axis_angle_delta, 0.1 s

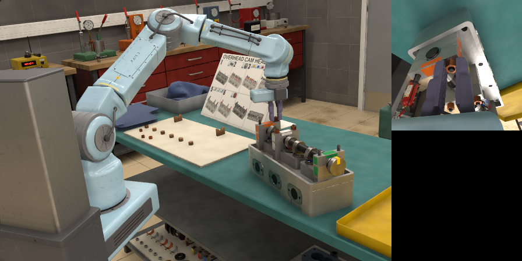R 485 -376 165, 1 0 -100, 48 -88 0, 12. Base. Camera -688 -627 535, 87 39 -32, 38 -92 -9

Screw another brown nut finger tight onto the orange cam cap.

position: -0.2 -0.1 0.2; rotation: 0.00 0.00 -1.00 13.5; gripper: 0.0
base: 0.0 0.0 0.0
